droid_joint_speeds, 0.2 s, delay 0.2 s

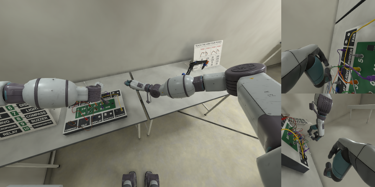R joints 89 32 -119 93 -96 -33 147, 698 103 154, 57 59 -57, -2 71 70, 6, tips 24 39 133, 26 77 135, 9 54 93. L joints 96 60 -119 120 11 -78 63, 627 375 147, 18 63 -75, -98 19 -7, 0, tips 23 -43 133, 27 -68 135, 9 -56 78. Torso joints 547. Base. Head 0 51. Camera 133 0 741, 63 0 -78, 0 -100 0

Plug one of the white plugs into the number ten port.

[0.01, 0.00, 0.00, 0.01, 0.00, 0.00, -0.01, 0.95, 0.000, 0.000, 0.000, 0.000, 0.000, 0.000, 0.000, 0.000, 0.000, -0.22, -0.34, -0.21, 0.14, -0.48, -0.51, 0.00, 1.00, 0.000, 0.000, 0.000, 0.000, 0.000, 0.000, 0.000, 0.000, 0.000, -0.003, 0.000, 0.000, 0.00, 0.00, 0.00]
